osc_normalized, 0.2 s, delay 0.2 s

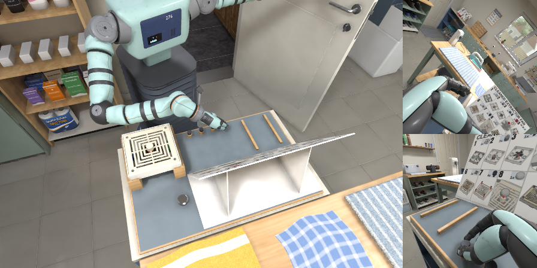R 546 3 901, -3 71 -71, 100 6 1, 3, tips 13 28 104, 13 52 105, 5 37 60. L 468 416 1278, 31 -95 -10, -86 -32 40, 81, tips 13 10 103, 18 -89 104, 3 -89 105. Base. Camera 984 -410 1630, -49 34 -80, 58 82 -1

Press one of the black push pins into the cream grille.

[0.014, -0.073, 0.162, -0.001, 0.001, -0.033, 1.00, 0.000, 0.008, 0.004, 0.000, 0.000, 0.000, 0.000, 0.000, -0.009, 0.000, 0.000, 0.000, 0.000, 0.000, 0.000, -1.00, 0.000, 0.000, 0.000, 0.000, 0.000, 0.000, 0.000, 0.000, 0.000, 0.000, 0.000, 0.000]
